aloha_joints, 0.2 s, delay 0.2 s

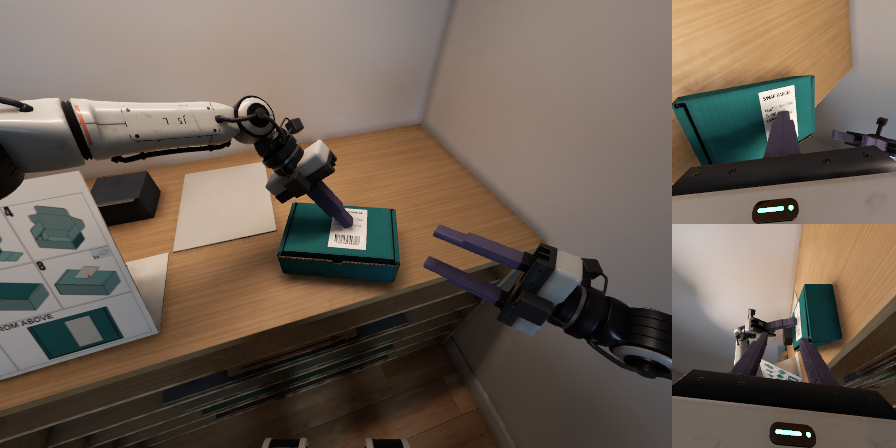R joints 50 89 -92 129 -131 -26 109, 402 -169 143, 60 79 -11, -19 1 -98, 60. L joints 94 24 -108 76 -47 54 31, 513 -20 94, -10 -61 -79, -3 -79 61, 0. Torso joints 330. Base. Head 0 49. Camera 147 0 496, 66 0 -75, 0 -100 0
[1.646, 0.415, -1.883, 1.329, -0.817, 0.941, 0.540, 0.00, 0.870, 1.552, -1.613, 2.244, -2.289, -0.445, 1.896, 0.47, 0.330, 0.000, 0.000, 0.000, 0.001, 0.849]

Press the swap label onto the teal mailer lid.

[1.666, 0.463, -1.922, 1.463, -0.919, 0.784, 0.566, 0.00, 0.868, 1.545, -1.613, 2.235, -2.286, -0.454, 1.898, 0.62, 0.329, 0.000, 0.000, 0.000, 0.001, 0.849]
